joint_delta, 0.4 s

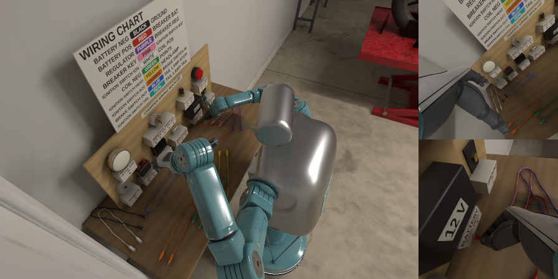R joints 70 43 -64 107 -138 90 -14, 598 -210 868, 58 46 -67, 0 -82 -57, 0, tips 15 40 124, 17 51 125, 6 44 68. L joints 33 124 32 107 125 -93 32, 329 341 1283, 0 0 -100, -100 0 0, 96, tips 15 12 123, 21 -106 124, 4 -106 125. Torso joints 231. Base. Camera 13 601 1927, 35 -52 -78, -87 -49 -6

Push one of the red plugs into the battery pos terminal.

Rt500493500i498510501m500500504 B500500500
